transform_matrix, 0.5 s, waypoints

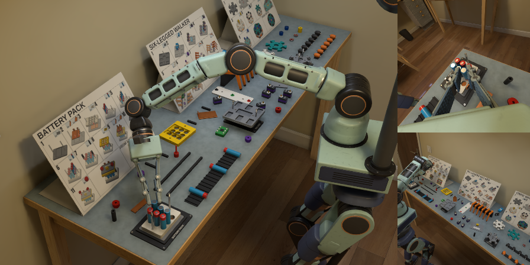R 558 357 97, -39 68 -63, 87 49 -1, 17. Base. Camera 150 1352 1173, 21 -76 -61, -96 -26 1
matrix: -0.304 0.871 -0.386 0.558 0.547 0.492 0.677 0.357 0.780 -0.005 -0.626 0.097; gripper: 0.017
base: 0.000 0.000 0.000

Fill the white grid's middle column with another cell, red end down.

matrix: -0.305 0.871 -0.385 0.557 0.550 0.491 0.675 0.358 0.777 -0.006 -0.629 0.085; gripper: 0.000
